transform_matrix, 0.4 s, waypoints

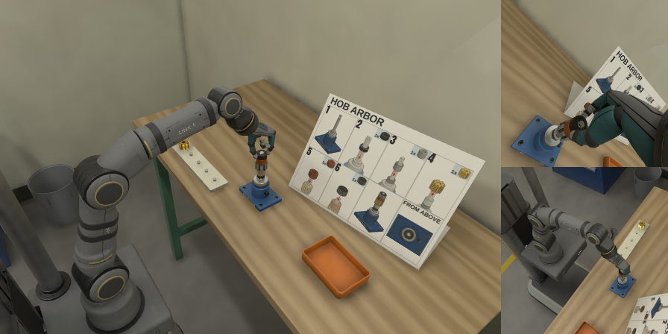R 536 18 162, 0 -1 -100, 99 -17 0, 13, tips 13 21 105, 12 57 105, 6 37 55. Base. Camera 60 -607 781, 44 62 -65, 82 -57 1
matrix: 0.166 0.986 -0.001 0.536 0.986 -0.166 -0.007 0.018 -0.007 0.000 -1.000 0.162; gripper: 0.013; thumb: 0.013 0.021 0.105; index: 0.012 0.057 0.105; middle: 0.006 0.037 0.055
base: 0.000 0.000 0.000

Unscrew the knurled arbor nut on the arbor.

matrix: 0.088 0.996 0.000 0.537 0.996 -0.088 -0.007 0.017 -0.007 0.000 -1.000 0.163; gripper: 0.000; thumb: 0.013 0.036 0.101; index: 0.014 0.044 0.102; middle: 0.006 0.038 0.052
base: 0.001 0.000 -0.001
